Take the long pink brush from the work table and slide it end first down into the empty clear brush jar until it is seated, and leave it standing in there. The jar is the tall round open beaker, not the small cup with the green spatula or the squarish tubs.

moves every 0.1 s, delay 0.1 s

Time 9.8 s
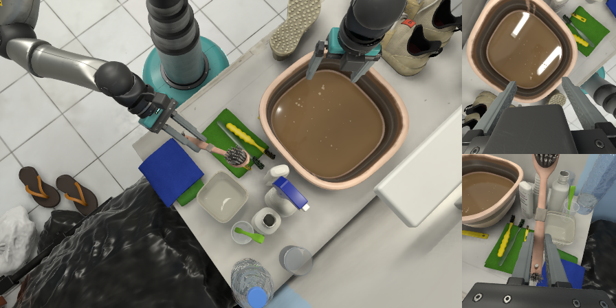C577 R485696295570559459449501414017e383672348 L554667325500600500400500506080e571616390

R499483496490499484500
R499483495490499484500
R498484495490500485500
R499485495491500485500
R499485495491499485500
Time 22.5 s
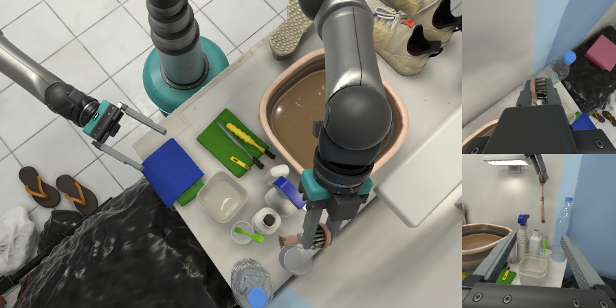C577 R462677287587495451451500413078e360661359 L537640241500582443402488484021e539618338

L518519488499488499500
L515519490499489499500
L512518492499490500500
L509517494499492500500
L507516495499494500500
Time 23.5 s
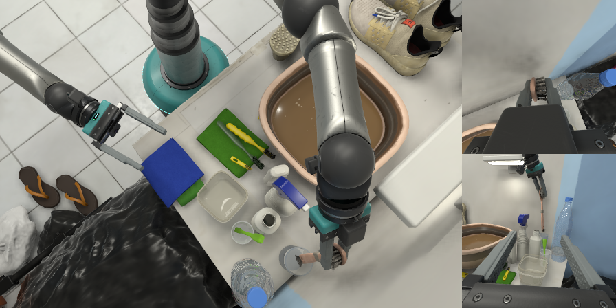C577 R462677287587495451451500413078e361661359 L547657234514581443409488461021e534625334

L500502499
hold
L499500500
hold
hold
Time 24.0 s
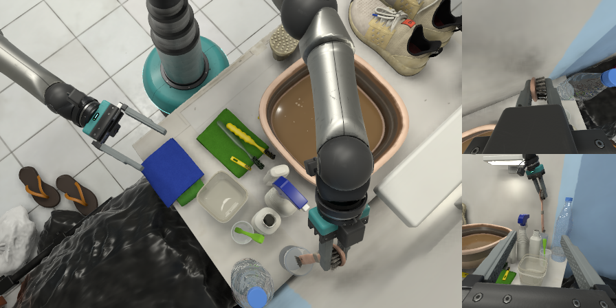C577 R462677287587495451451500413078e361661359 L547658234514581443409488461021e533625334

L501502500
L501505500
L500510501
L500513501e507506503
L500517500e506504502
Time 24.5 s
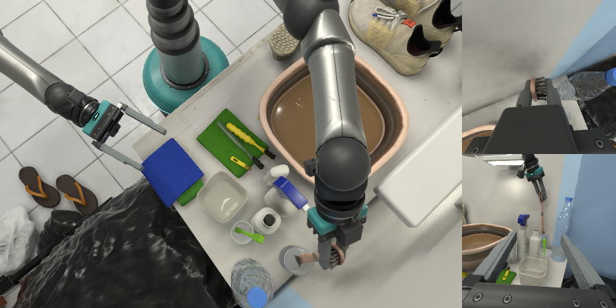C577 R462677287587495451451500413078e361661359 L547661234514581443409488461021e535627334

L500519500e505508502
L500521501e506511503
L501522501
L501522501
L500521500
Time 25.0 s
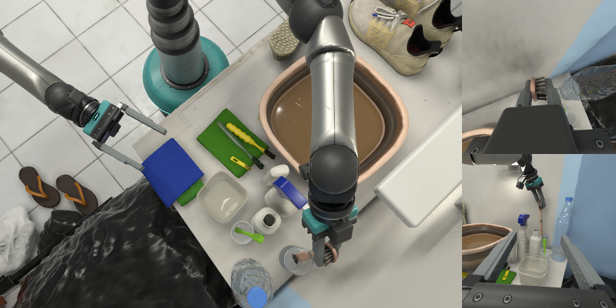C577 R462677287587495451451500413078e361661359 L548672234514581443409488461021e538631335

L500519500
L500518501
L501517501
L501515500
L500513500
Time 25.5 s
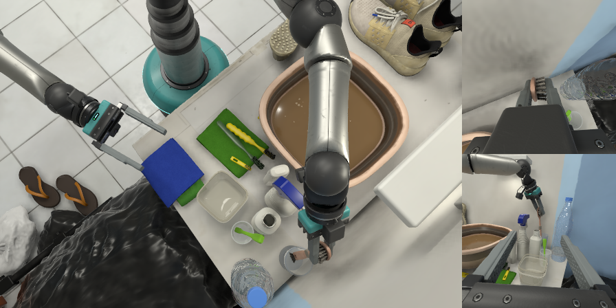C577 R462677287587495451451500413078e360661359 L548683234514581443409488461021e539637336

L500511500
L500509500
L501508501
L500506501
L500505501
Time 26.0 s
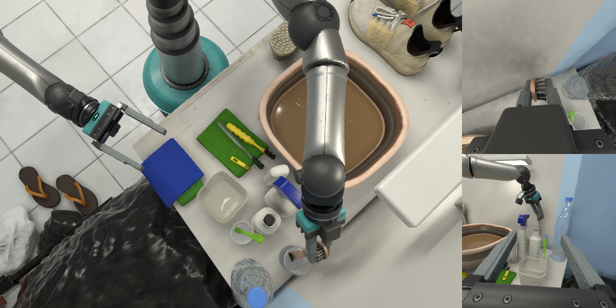C577 R462677288587495451451500413078e360661359 L548687235514581443409488461021e539639336

L500506500
L501507500
hold
hold
L500504500501500500515
L500502499501500500525
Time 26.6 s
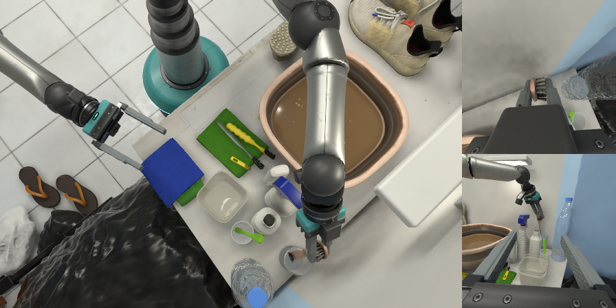C577 R462677288587495451451500413078e361661359 L548687235514580442409488461021e539640337

L500499499
hold
hold
hold
L500498501
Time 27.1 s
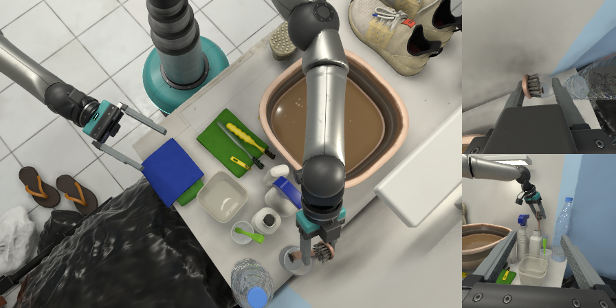C577 R462677287587495451451500413078e360661359 L548687235514581443409488461046e538639336

L500496502
L499493504
L499489506
L498484508
L498481510500500500510
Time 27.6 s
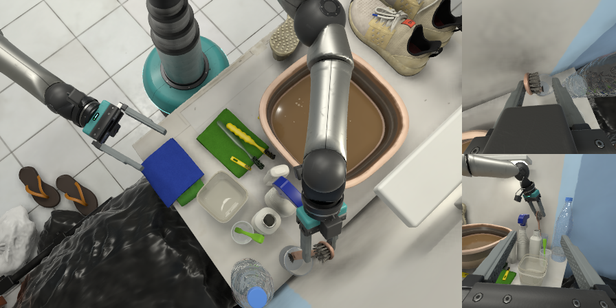C577 R462677287587495451451500413078e360661359 L547683237514581443409488461046e541638338

L497477512
L497474513500500500518
L497471513
L497472513500500500509
L497473512e508487507
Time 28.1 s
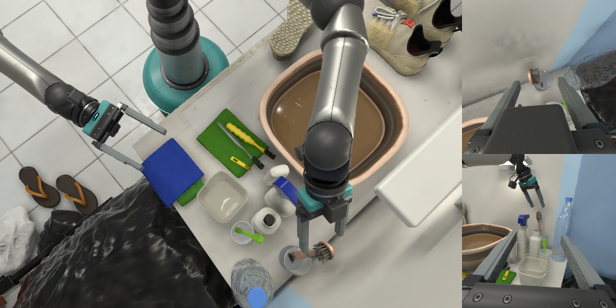C577 R462677287587495451451500413078e360661359 L546668244514581442409488461074e549633344

L497475511500500500505e506486505
L497479509
L499485507
L499488504
L499493503
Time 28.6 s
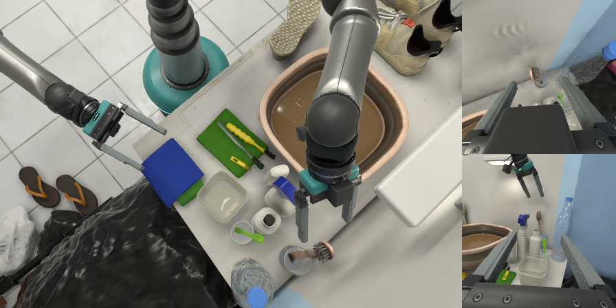C577 R462677288587495451451500413078e361661359 L545657248514580442409488461079e551628346

hold
L500499500
hold
hold
hold
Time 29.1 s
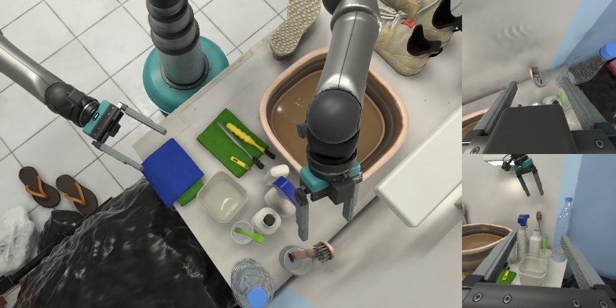C577 R462677287587495451451500413078e361661359 L544657249514581442409488461079e551628346

hold
hold
hold
hold
hold
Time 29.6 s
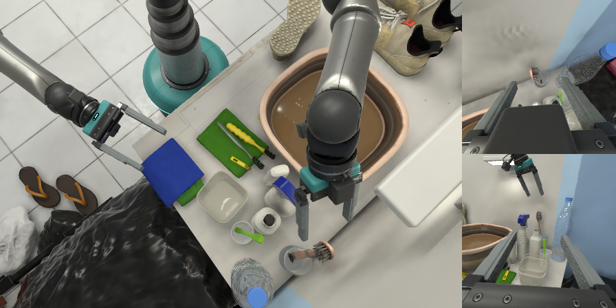C577 R462677287587495451451500413078e361661359 L544657249514581442409488461079e551628346

done
